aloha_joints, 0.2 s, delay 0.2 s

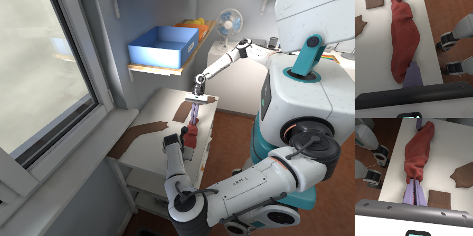R joints 86 56 -115 95 -60 46 -73, 445 -193 814, -2 53 -85, 100 4 0, 4. L joints 75 41 -100 102 -91 52 -34, 422 75 805, -2 -42 -91, -100 2 1, 0. Torso joints 375. Base. Camera 254 578 1545, 27 -70 -66, -94 -34 -2
[1.312, 0.723, -1.752, 1.789, -1.596, 0.905, -0.587, 0.00, 1.494, 0.974, -2.004, 1.653, -1.053, 0.809, -1.273, 0.03, 0.375, 0.000, 0.000, 0.000]

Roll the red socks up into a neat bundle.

[1.312, 0.723, -1.752, 1.789, -1.596, 0.905, -0.588, 0.00, 1.494, 0.974, -2.003, 1.654, -1.053, 0.809, -1.273, 0.31, 0.375, 0.000, 0.000, 0.000]
